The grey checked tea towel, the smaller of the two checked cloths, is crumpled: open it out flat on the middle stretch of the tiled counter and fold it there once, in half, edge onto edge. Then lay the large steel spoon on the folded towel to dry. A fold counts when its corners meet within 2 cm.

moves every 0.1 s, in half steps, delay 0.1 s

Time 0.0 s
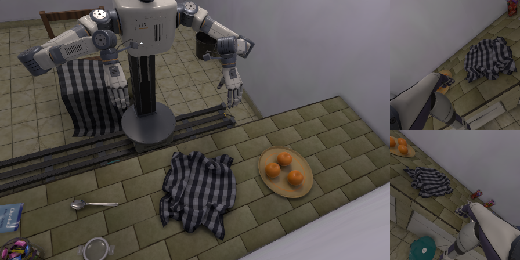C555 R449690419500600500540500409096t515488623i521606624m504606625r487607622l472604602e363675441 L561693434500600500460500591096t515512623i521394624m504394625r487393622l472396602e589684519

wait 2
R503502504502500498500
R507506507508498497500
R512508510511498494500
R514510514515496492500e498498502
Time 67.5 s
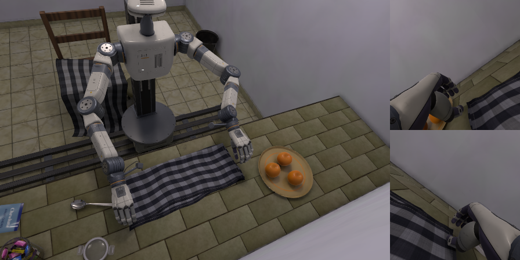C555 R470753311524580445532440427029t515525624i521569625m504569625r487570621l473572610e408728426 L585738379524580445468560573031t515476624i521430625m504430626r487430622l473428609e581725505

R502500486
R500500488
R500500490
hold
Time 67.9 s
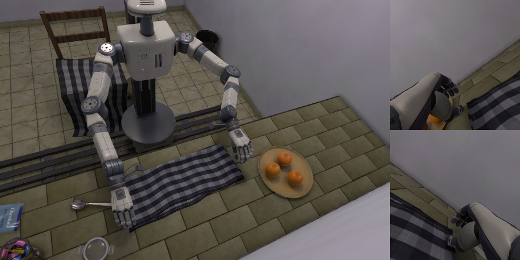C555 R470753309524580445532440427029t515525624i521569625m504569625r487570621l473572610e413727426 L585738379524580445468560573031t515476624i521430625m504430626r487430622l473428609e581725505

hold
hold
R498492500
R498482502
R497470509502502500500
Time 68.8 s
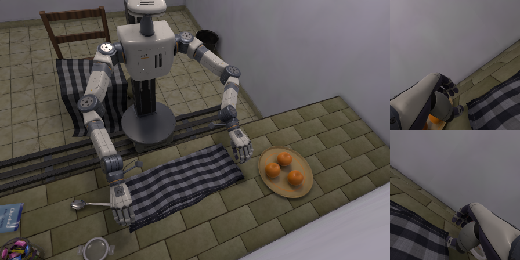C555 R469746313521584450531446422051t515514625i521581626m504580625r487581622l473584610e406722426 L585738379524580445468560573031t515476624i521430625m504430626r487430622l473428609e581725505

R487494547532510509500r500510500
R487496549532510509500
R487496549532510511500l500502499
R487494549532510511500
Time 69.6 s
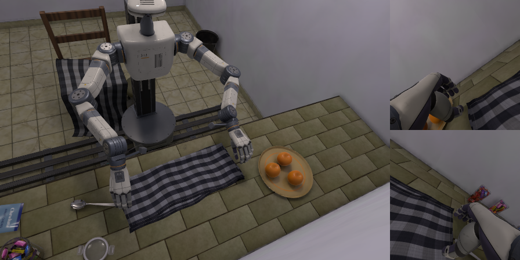C555 R463744333505599486523486404078t515500624i521593625m504593625r487594622l473592608e402714426 L585738379524580445468560573031t515476624i521430625m504430626r487430622l473428609e581725505

R495500519515504506500
R498500510
hold
hold
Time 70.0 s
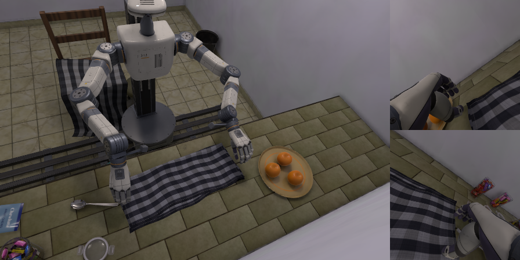C555 R461744338501600497521497402078t515500624i521593625m504593625r487594622l473592608e403712426 L585738379524580445468560573031t515476624i521430625m504430626r487430622l473428609e581725505

hold
R500502500502500500500t500491500i500509500m500508500r500508500l500507497
R500506500
R500510502504500501500l499507497
R500514502506500501500l499505498
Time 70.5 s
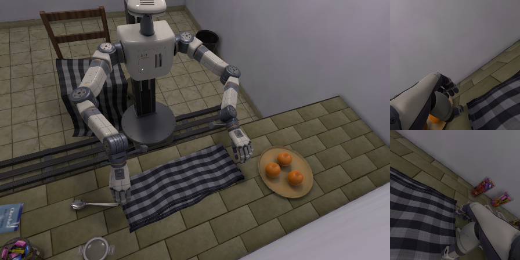C555 R461745338501600499521498402094t515492624i521602625m504600625r487601622l473598606e404712426 L585738379524580445468560573031t515476624i521430625m504430626r487430622l473428609e581725505

R500516502508500501500m500501500
R498518502509500503500
R498520502507500503500
R500522502506500501500
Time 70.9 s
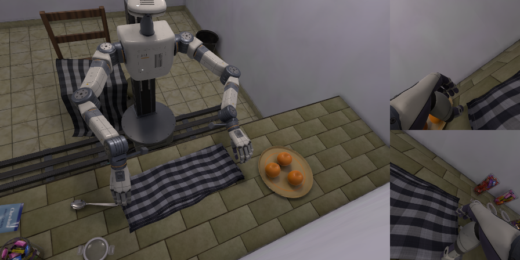C555 R461748339499600504521504402095t515491624i521602625m504602625r487602622l472600605e407713425 L585738379524580445468560573031t515476624i521430625m504430626r487430622l473428609e581725505

R500526502
R500528500e498504500 Le500500498
R498524500
R500514500
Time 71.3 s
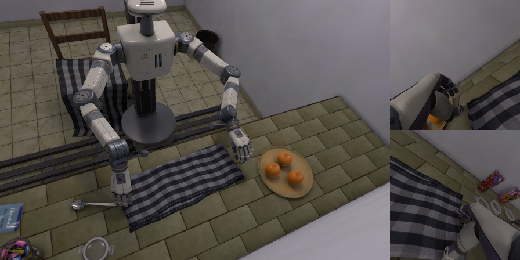C555 R461754339499600506521507402095t515491624i521602625m504602625r487602622l472600605e406714425 L585738379524580445468560573031t515476624i521430625m504430626r487430622l473428609e581725505

R500508500
Rt500502500i500498500r500497499l500499501
R500502498t500506502i500497501m500499500r500495499l500497502
R501502496t500514503i500494502m500496501r500495500
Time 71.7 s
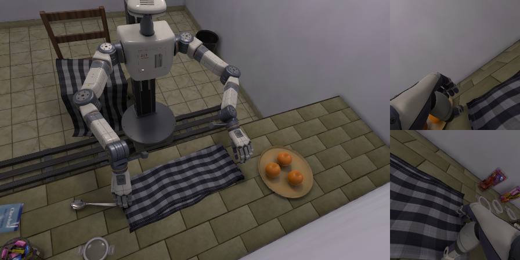C555 R461755339499600506521506402094t515492624i521601625m504602625r487600622l472600605e406715425 L585738379524580445468560573031t515476624i521430625m504430626r487430622l473428609e581725505

R501502496t500522503i500489502m500493500l500497501
R501500496t501530501i500484502m500491500
R501500496t501529498i500485501m500492500
R501500496t501521496i500489499m500493500r500498500l500501500
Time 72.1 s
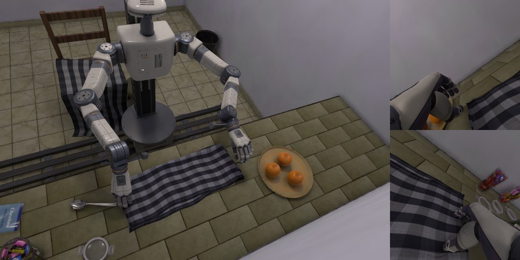C555 R461755338499600506521506402063t515514627i521589628m504595625r487596622l473594608e407715425 L585738379524580445468560573031t515476624i521430625m504430626r487430622l473428609e581725505

Rt499484498i500499497m500491500r500488500l500494501
R500500498t499467499i500515497m500505500r500501500l499504499
hold
hold
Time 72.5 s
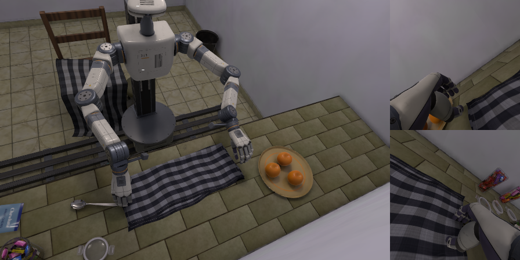C555 R461755338499600506520506402067t515507625i521589626m504590626r487592622l472593608e409715425 L585738379524580445468560573031t515476624i521430625m504430626r487430622l473428609e581725505

Ri500503500m500504499
Rm500503499
R500498500t500501500i500499500m501500500r500499500l500499500
R500490500t500501500l501498501
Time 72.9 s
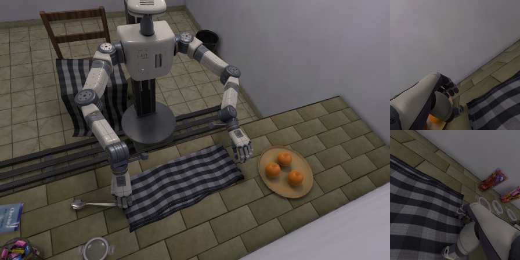C555 R461755338499600506521506402083t515498624i521596625m504596625r487596622l472596606e409715425 L585738379524580445468560573031t515476624i521430625m504430626r487430622l473428609e581725505

R498484502498500500500t500506501i500497501m500498501r500494500l501496502
R493482509496500499500t500501500i500499500r500499500l501499501
R488486516494500499500l500501500
R483492521492500499500
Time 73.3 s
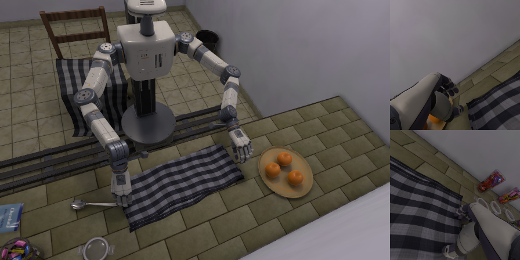C555 R461752339500600504521504402078t515501625i521593626m504595626r487593622l473593608e404714426 L585738379524580445468560573031t515476624i521430625m504430626r487430622l473428609e581725505

R485500523490500498500i500501500
R489508518491500497500
R494512511496500499500
R498516500
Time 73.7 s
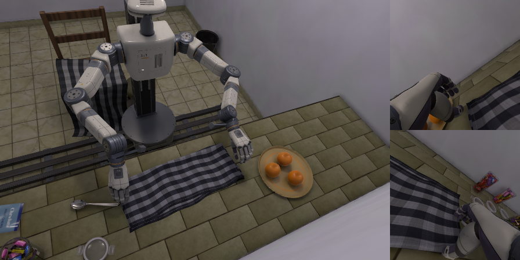C555 R458752343501600498521498402080t515500624i521594625m504595626r487595622l472595607e395716427 L585738379524580445468560573031t515476624i521430625m504430626r487430622l473428609e581725505

R503516491
R504512487500500500500
R504506487
R502506488
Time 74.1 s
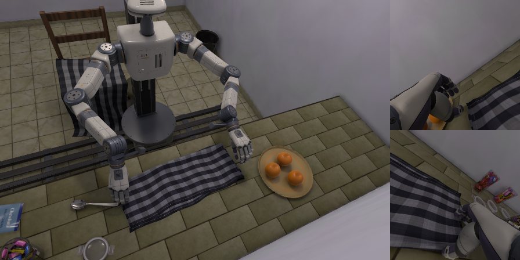C555 R458755341501600498521498402080t515500624i521594625m504595626r487595622l472596607e397717427 L585738379524580445468560573031t515476624i521430625m504430626r487430622l473428609e581725505

R502508490
R501508492
R501504496
Rm500500499
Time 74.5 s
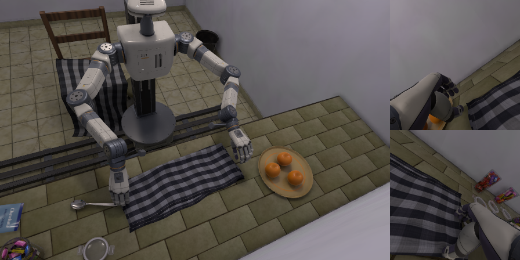C555 R459756339501600497521497402080t515499624i521594625m504594626r487595622l472596607e399718426 L585738379524580445468560573031t515476624i521430625m504430626r487430622l473428609e581725505

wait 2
R500502500
hold
R500504500
R500506498t500498500i500502500m500502500r500502500l500502499
Rt500497500
R501506496t500496500i500503500m500503501r500503500l500502499
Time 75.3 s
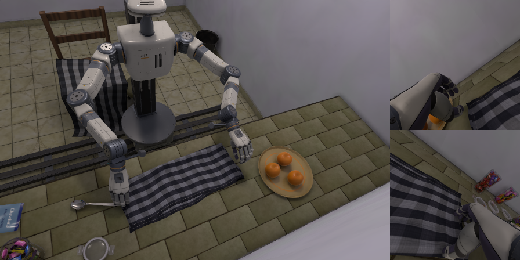C555 R459756339501600498521497402080t515499624i521595625m504595625r487595622l472596607e399718426 L585738379524580445468560573031t515476624i521430625m504430626r487430622l473428609e581725505

R501506494t501495500m500504501r500503500l500502499
R501506494t501495500i500502500m500505501r500503500l500502499
Rt501494500i500502500m500506500r500503500l500503499
R499506494t501494499i500503500m500507500r500504500l500503499
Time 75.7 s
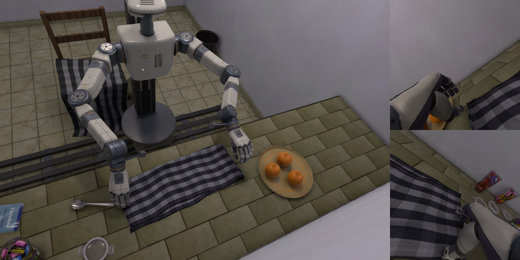C555 R459756338501600498521498402089t515494625i521599625m504599626r487599622l472599605e400718426 L585738379524580445468560573031t515476624i521430625m504430626r487430622l473428609e581725505

R501508494t501494498i500503500m500507499l500502499
R501506494
hold
hold
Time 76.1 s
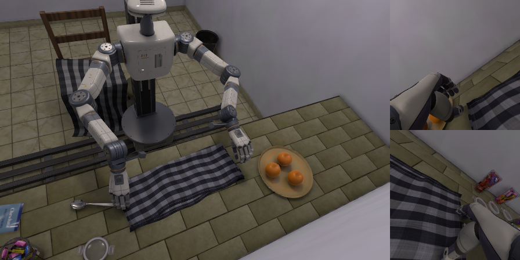C555 R459757337501600498521498402096t515489623i521602625m504604625r487602622l472602604e401718426 L585738379524580445468560573031t515476624i521430625m504430626r487430622l473428609e581725505

Rt501500500m500501500
hold
Rt500501500
Rt500502500
Rt501503500m501500500
R500500498t501505501 L498500502
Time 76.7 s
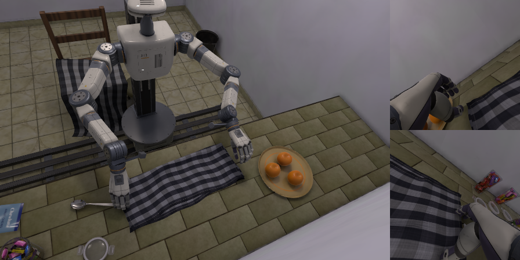C555 R459757337501600497521497402096t515490623i521602625m504604625r487602622l472602604e401718426 L585738379524580445468560573031t515476624i521430625m504430626r487430622l473428609e581725505

R500494498t501505501m500499500 L495496509
R498484498m500499500 L491492520
R491474497500502500500t500501501 L487488530502500502500
R477464493500506500500t499498501m500499500 L481480547507500503500
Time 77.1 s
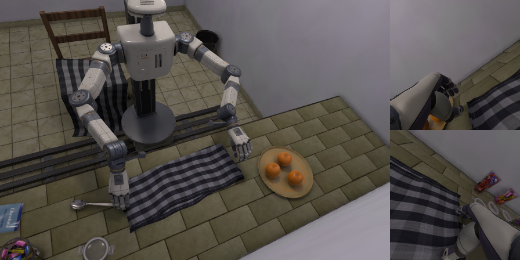C555 R459754337500600498520498402093t516495624i521602625m504603625r487602622l472602604e401716426 L583737382524580445468560573031t515476624i521430625m504430626r487430622l473428609e583725507

R459460486500508500500t499502501i500497500m500496500r500498500l500498501 L475474561513500504500
R440460479500512500500t499513500i500488500m500488500r500489500l500491504 L467470574517500507500
R425466475498514500500t500512500i500488500m500488500e480478501 L462470583522500509500e527462540
R415476473498514500500t500509499i500489499m500488500r500489499l500493503e476482502 L461468589524500510500
